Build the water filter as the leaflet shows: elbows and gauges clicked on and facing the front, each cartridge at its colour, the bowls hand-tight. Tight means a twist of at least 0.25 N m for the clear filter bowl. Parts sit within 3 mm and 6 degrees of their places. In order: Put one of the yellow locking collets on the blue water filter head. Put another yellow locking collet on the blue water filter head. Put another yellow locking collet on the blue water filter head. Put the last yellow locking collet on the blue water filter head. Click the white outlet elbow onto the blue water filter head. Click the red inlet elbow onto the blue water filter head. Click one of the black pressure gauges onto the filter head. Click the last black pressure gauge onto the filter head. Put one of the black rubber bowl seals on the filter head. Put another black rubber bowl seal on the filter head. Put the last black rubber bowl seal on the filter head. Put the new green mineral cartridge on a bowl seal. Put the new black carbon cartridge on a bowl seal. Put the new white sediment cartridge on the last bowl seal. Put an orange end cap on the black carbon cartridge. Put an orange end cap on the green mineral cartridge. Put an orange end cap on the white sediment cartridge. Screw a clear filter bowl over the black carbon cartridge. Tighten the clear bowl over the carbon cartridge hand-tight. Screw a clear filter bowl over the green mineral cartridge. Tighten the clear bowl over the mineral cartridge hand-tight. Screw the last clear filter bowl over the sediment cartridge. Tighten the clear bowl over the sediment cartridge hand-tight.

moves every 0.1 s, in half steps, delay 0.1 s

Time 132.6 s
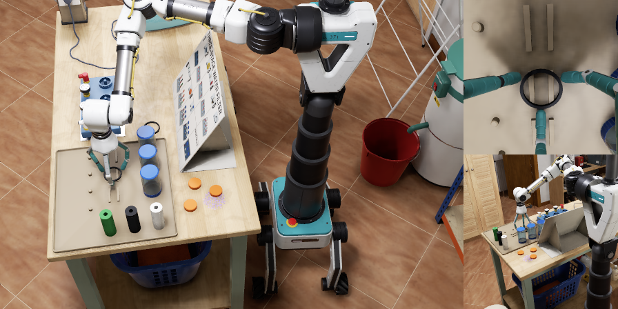C551 R403882537500600500593500462061t500463699i532519699m468519699e436763612

Rt500505500i497498500m504497500
Rt500502500m503498500
Rt500506498i492495498m508495498
Rt500510497i486492497m514492496
Rt500511497i486492497m515492496
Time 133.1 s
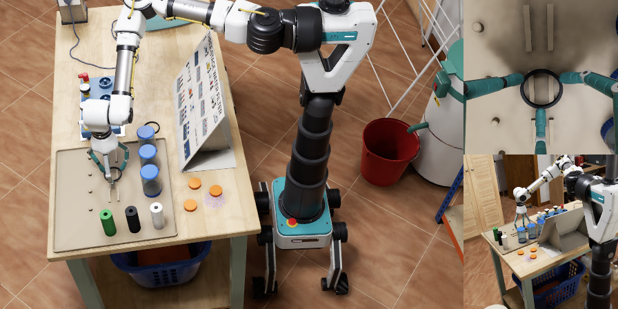C551 R403882537500600500593500462055t500467699i530518699m470517699e436763612

R503496501t500510498i486492497
R503494501
R503492501
R503490501
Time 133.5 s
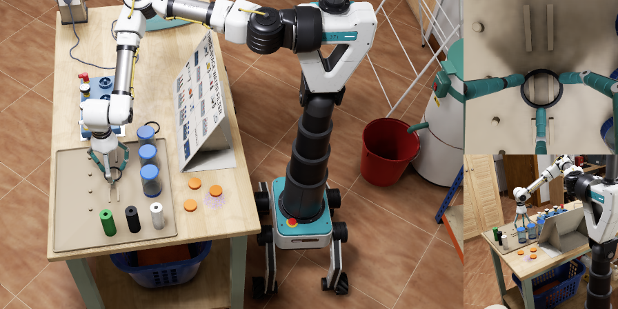C551 R403882537500600500592500462054t500468699i530517699m471517699e436763612

R503486501
R503480501i490495498m512491497
R501470506i490493498m510493498
R500456518500502500500
